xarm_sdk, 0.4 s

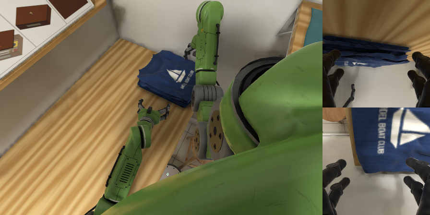R 495 -497 978, 8 -12 -99, 85 53 0, 99, tips 18 -58 146, 18 57 147, -18 58 147, -18 -57 147. L 408 -186 895, 60 -54 -59, 67 74 0, 119, tips 18 68 147, 18 -67 147, -18 -67 147, -18 67 147. Base. Camera 88 -35 1563, 40 -24 -89, -51 -86 0
right.set_servo_cartesian([494.9, -496.7, 977.6, 179.8, 8.1, 121.8])
right.set_gripper_position(666)
right.move_thumb(18.3, -57.6, 146.4)
right.move_index(18.4, 57.2, 146.7)
right.move_middle(-18.4, 58.0, 147.0)
right.move_ring(-18.4, -57.3, 147.0)
left.set_servo_cartesian([408.3, -186.5, 894.7, 179.8, 53.6, 137.5])
left.set_gripper_position(802)
left.move_thumb(18.5, 67.8, 146.8)
left.move_index(18.4, -67.2, 146.8)
left.move_middle(-18.4, -67.2, 146.9)
left.move_ring(-18.4, 67.0, 146.8)
base.move(0.0, 0.0, 0.0)

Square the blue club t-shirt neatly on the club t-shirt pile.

right.set_servo_cartesian([483.9, -498.6, 980.6, 179.9, 9.1, 121.8])
right.set_gripper_position(712)
right.move_thumb(18.3, -61.6, 146.3)
right.move_index(18.4, 61.4, 146.7)
right.move_middle(-18.4, 61.1, 147.0)
right.move_ring(-18.4, -61.4, 147.0)
left.set_servo_cartesian([404.1, -184.0, 901.0, 179.8, 53.6, 137.5])
left.set_gripper_position(818)
left.move_thumb(18.4, 68.8, 146.8)
left.move_index(18.4, -69.6, 146.8)
left.move_middle(-18.4, -69.5, 146.8)
left.move_ring(-18.4, 68.2, 146.3)
